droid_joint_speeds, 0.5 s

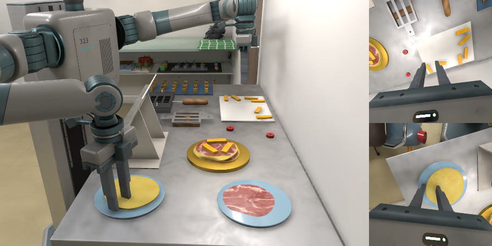R joints 89 69 -93 119 -91 85 -130, 497 -382 24, 0 4 -100, 0 100 4, 36. L joints 102 48 -90 107 -83 95 -108, 588 264 153, 5 1 -100, -21 98 0, 31. Torso joints 655. Camera 913 -831 478, -43 81 -41, 89 46 -2

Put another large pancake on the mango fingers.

[-0.01, -0.01, 0.00, 0.00, 0.00, -0.01, 0.00, 0.74, 0.00, 0.00, 0.00, 0.00, 0.00, 0.00, 0.00, 0.76, 0.000]
